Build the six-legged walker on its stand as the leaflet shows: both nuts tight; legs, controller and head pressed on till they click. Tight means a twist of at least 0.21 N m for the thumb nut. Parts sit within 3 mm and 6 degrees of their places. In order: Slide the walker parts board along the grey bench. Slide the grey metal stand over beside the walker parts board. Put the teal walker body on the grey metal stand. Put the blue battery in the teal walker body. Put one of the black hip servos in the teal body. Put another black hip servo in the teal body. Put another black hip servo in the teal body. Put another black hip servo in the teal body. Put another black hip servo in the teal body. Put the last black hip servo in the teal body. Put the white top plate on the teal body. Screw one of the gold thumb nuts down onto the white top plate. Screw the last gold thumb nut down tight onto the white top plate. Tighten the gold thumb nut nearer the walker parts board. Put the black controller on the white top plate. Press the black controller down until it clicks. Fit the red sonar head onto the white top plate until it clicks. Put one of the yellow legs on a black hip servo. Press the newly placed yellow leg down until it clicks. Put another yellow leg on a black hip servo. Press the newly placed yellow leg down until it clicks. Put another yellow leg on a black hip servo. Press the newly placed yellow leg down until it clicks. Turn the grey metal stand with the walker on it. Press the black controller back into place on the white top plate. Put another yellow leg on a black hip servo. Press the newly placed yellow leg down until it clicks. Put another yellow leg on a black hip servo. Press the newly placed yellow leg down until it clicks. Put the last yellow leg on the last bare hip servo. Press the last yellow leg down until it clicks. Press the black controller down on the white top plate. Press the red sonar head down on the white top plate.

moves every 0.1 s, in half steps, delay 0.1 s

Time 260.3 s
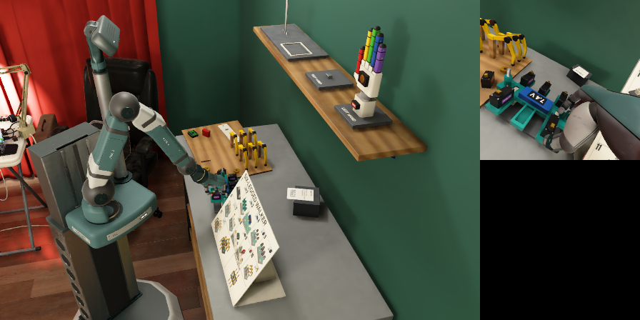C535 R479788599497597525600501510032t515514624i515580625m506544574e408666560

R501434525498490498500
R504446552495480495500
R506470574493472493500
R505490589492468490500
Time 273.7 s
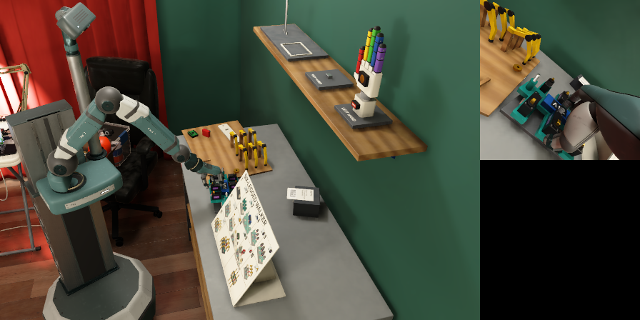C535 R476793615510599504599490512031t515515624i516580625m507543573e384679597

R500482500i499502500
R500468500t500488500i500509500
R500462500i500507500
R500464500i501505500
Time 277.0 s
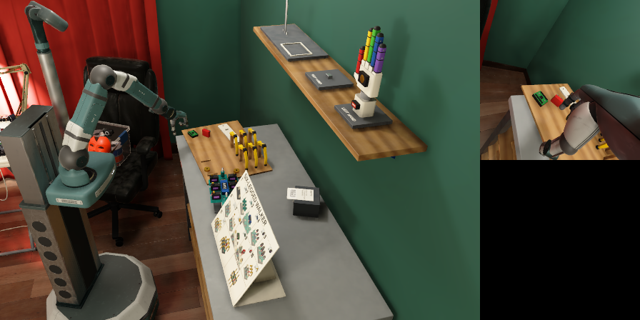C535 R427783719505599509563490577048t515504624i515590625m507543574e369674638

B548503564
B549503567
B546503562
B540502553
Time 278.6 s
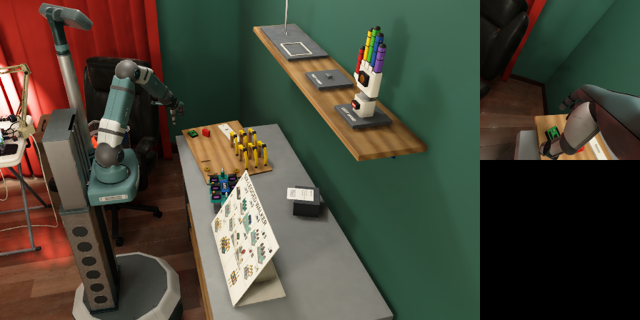C535 R422783746500599510541491591048t515504624i515590625m507543574e390675652

R585516505503526510500
R596518504505528509500
R602518503505528509500
R603518505506528510500
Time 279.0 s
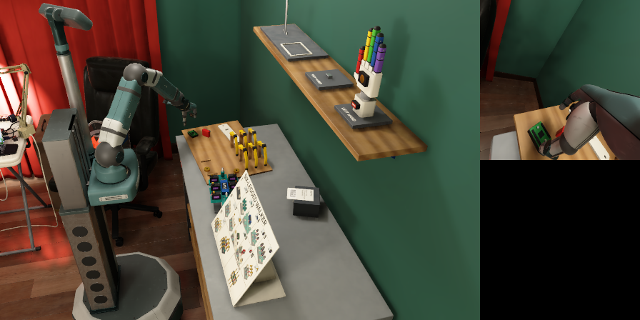C535 R439787748495599513557492582048t515504624i515590625m507543574e397681655

R603518505506528510500
R602518503506528510500
R602518503506528510500
R602518503505526509500
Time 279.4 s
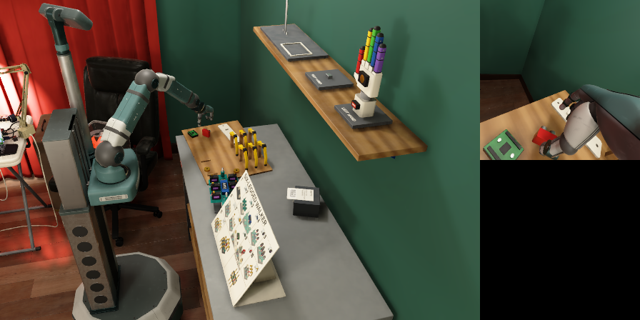C535 R460791749490598518573495568048t515504624i515590625m507543574e407689658

R602518503507526508500
R597516501507524508500
R585516501506522506500
R569516501506518506500
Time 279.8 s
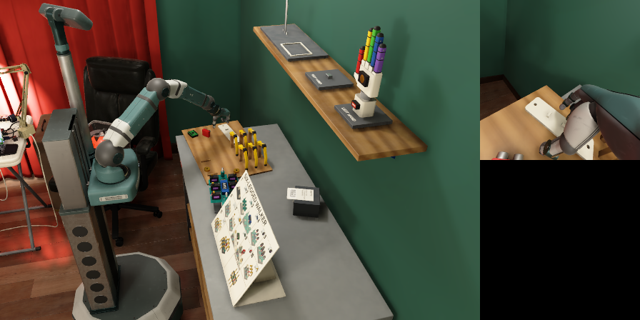C535 R481794751487596523585499553048t515504624i515590625m507543574e417700661

R543522499
R518526499
R505518497
R503506498
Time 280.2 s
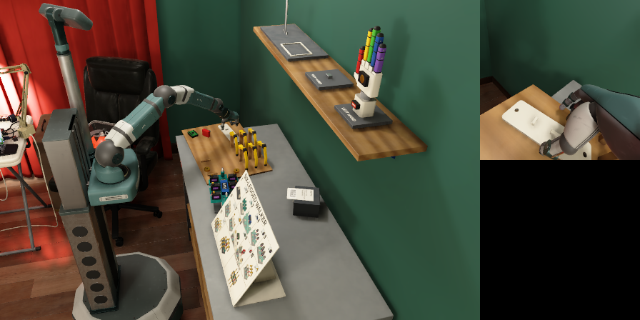C535 R490799751486595527589500546048t515504624i515590625m507543574e422708662

hold
R500500500
hold
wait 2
R497512499501502502500
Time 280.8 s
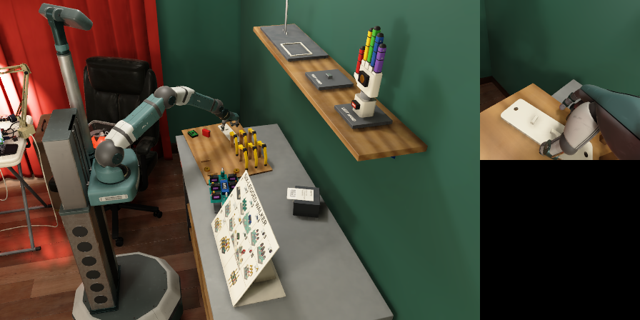C535 R491800751486595527589500546048t515504624i515590625m507543574e423709662

R496522500
R498530501
R500530500
R500526500502502499500
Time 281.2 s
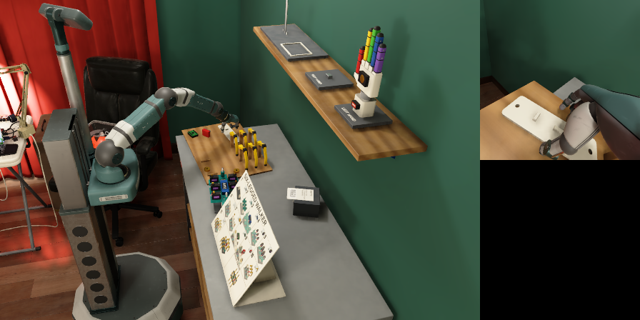C535 R490804751486595527589500545048t515504624i515590625m507543574e423711663

R500522500
R499512498500500500500
hold
Rt500512500i500487500
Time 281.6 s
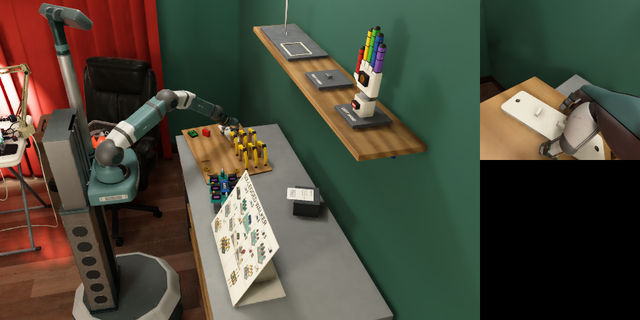C535 R490808751486595528590500544048t515504624i515590625m507543574e424714664

Rt500504500i500495500
Rt500505500i500496500m500500498
Rt500504500i500497500m500500497
hold
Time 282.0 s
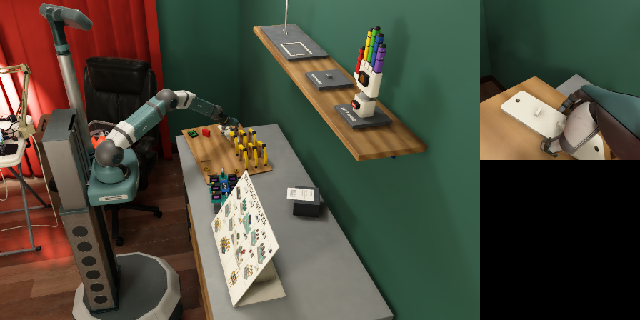C535 R490808751486595528590500545040t516508624i515584625m507543573e424713664

Rt499504500i500497500m500500498
Rt499504500i500497500m500500498
Rt499504500
hold
R501502502499498498500t499505500
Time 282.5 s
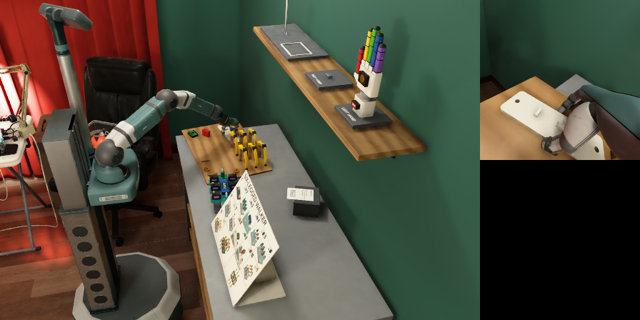C535 R490808751486595528590500545037t516510624i515581625m507543569e424713664

R502502503494492497500
R504500507490486494500i500498500
R504500511486480492500i500497500
R502500512484476488500
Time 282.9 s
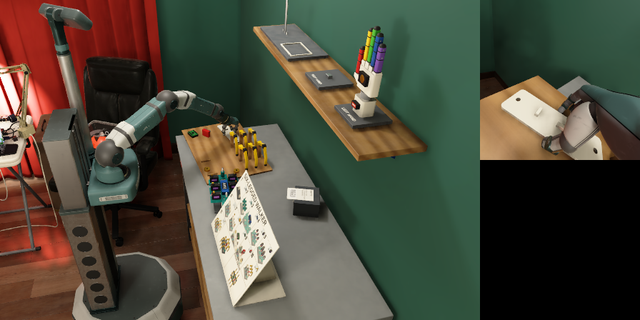C535 R490808752487597522586500551036t516511624i515581625m507543569e424715664

R503500514483472486500
R503500514483470486500
R502500512483470486500
R500500512485470485500
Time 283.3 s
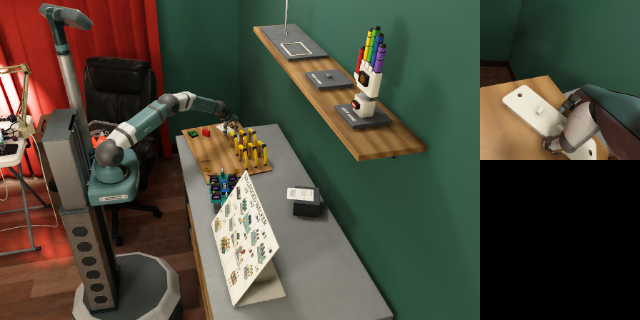C535 R492808754493600507574500568036t516511624i515581625m507543569e424720666

R500500512486468483500
R500502512488468482500
R499502510488470482500
R498502508488470482500
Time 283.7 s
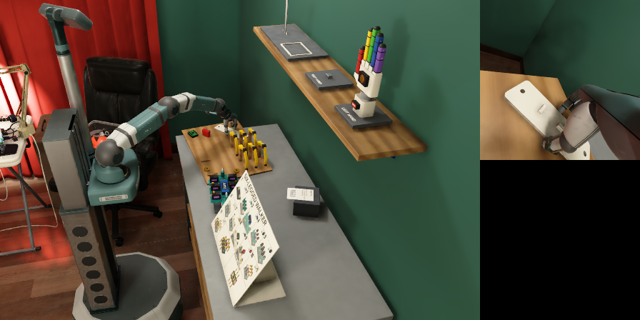C535 R492808756506600496556500583036t516511624i515581625m507543569e424724668

R499502507489470481500
R499502507491470480500
R498502508492470477500
R497504506492470477500
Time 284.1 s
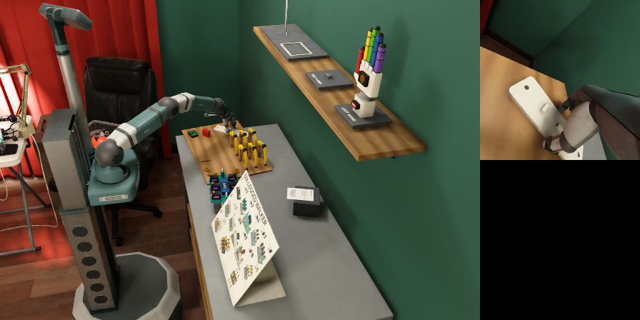C535 R493808758522597492536500593036t515511624i515581625m507543569e423725669

R496504505494472476500
R497504504495472475500
R497504504497474474500
R497506502497474474500
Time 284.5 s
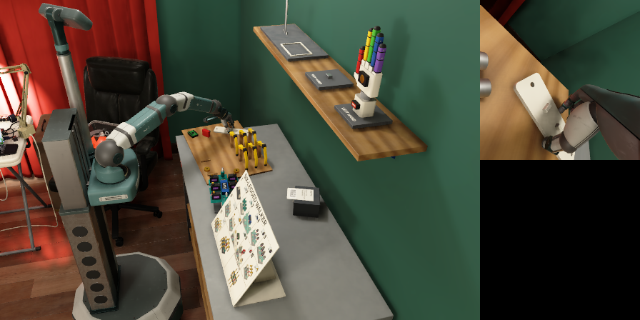C535 R493808759541591494515500599036t515512624i515581625m507543569e422723669

R497506502498476471500
R496506500499478473500
R496506500500482475500
R496504500502486478500
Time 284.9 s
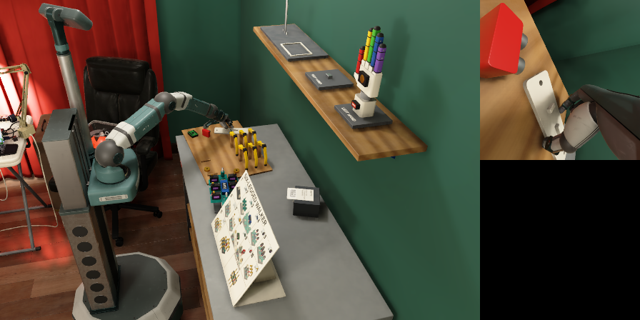C535 R493808759559581501498500600036t515512624i515581625m507543569e420719669

R497504499500490484500
R497504499501494490500
R498502501
Rt502503500
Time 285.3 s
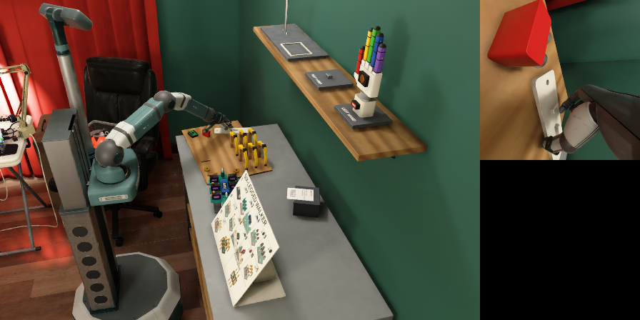C535 R493808759567574506491500600036t515512624i515581625m507543569e420718669

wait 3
Rt501502500i500498500
Rt499500500i499500500
Rt500498500i500502500
Rt500496500i500504500
Rt501495500i501505500
hold
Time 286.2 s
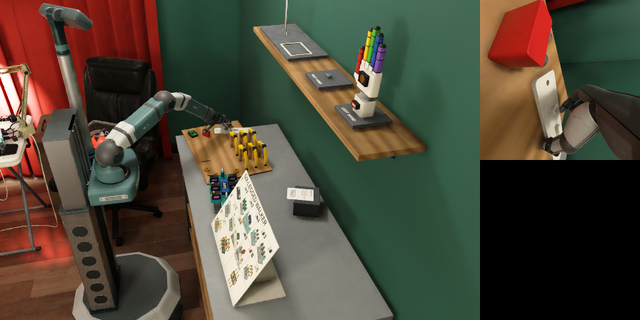C535 R493809759567574506491500600039t514509624i514584625m507543569e420718669

Rt501496500
hold
R500490500t501498500i500501500
R500472500
R500458500501502502500t501491500i500510500m500500502
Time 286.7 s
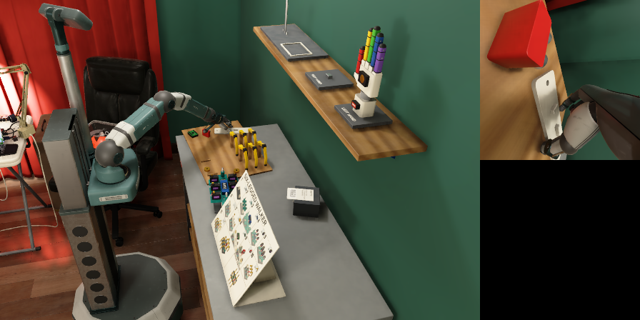C535 R493808759566574506491500600045t515505624i515586625m507543569e419717669

R499454503503506505500t500492500m500500503
R500466504507510512500m500500504
R502482508511518519500t500499500
R501494511515522524500
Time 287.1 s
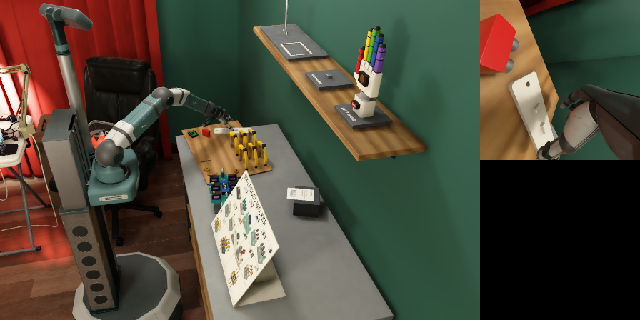C535 R492800760563577505495497600058t515497624i515596625m507543572e418712667

R501498511516524525500
R500498509516524525500
R500498509516524525500
R501498511516524525500
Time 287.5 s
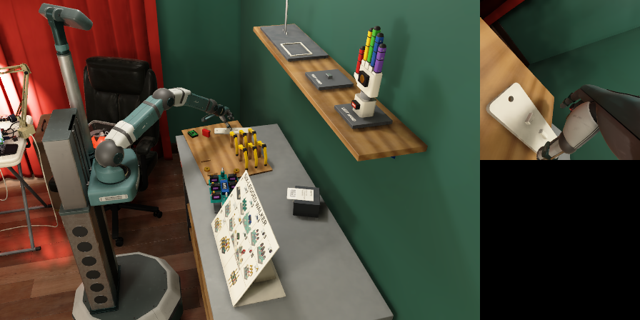C535 R492799762549587505514486598058t515497624i515596625m507543574e419714668

R501498511516524525500
R500498509516524525500
R500498509515524524500
R500500509515524524500
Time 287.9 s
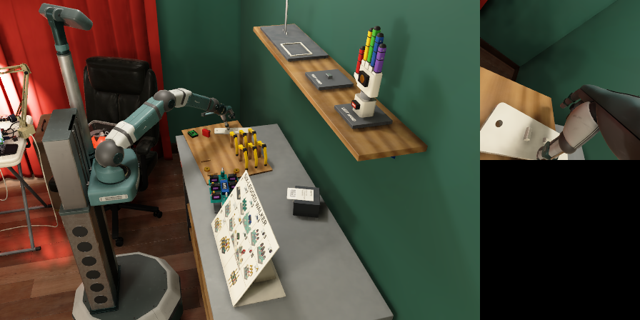C535 R492799764533594509535479591058t515497624i515596625m507543574e420717668

R500500509515524524500
R500498509516524525500
R502498508516526525500
R502500508515524524500
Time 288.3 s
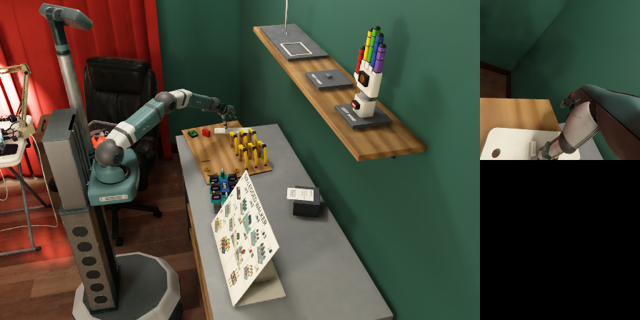C535 R491799767517597516554478581058t515497624i515596625m507543574e421719669

R502500508515524524500
R499500507515524524500
R499500507515526524500
R499500507515526524500
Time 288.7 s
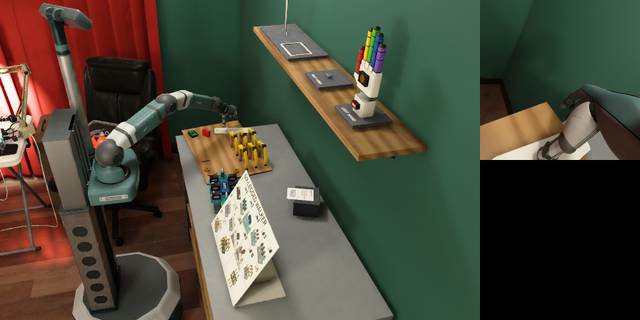C535 R491799769503597525572481567058t515497624i515596625m507543574e421721669

R501502506515526524500
R500502509515526524500
R500500509515526524500
R499500507515524524500
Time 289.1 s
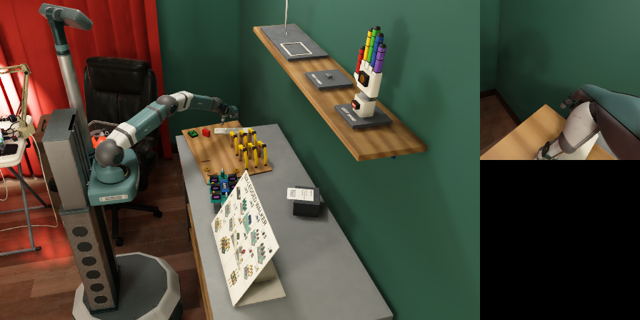C535 R490799771492593536586488549058t515497624i515596625m507543574e422724669

R498502505514524522500
R500516504511518517500
R499536503506512510500
R501544497503506505500
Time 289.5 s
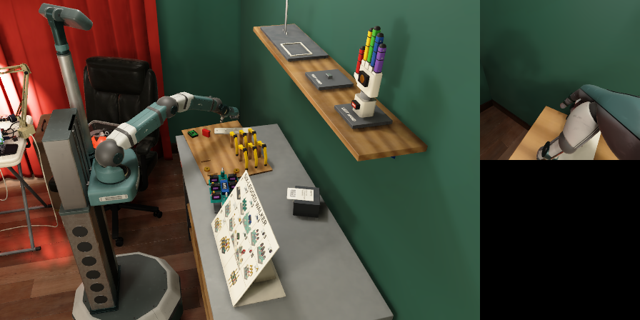C535 R490800773485587548594498534058t515497624i515596625m507543574e422726670

R504538486
R505524477500502500500
R503510469500502500500
R505502468500504500500
